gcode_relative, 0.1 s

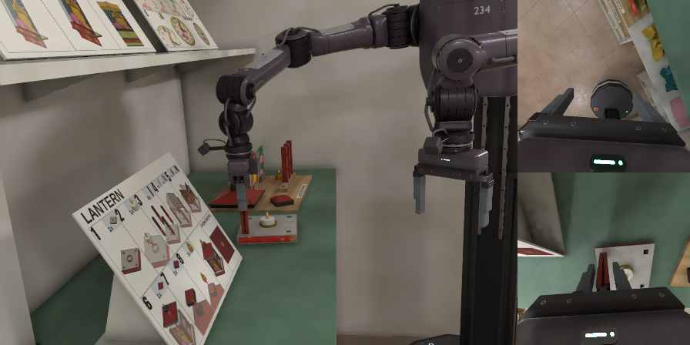R 580 -358 104, -1 0 -100, -73 -68 0, 33. L 503 144 160, 0 0 -100, 0 -100 0, 110. Base. Camera 1336 541 479, -65 -72 -25, -73 68 -7

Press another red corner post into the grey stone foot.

T1 G91 G1 X-0.8 Y0.0 Z16.5
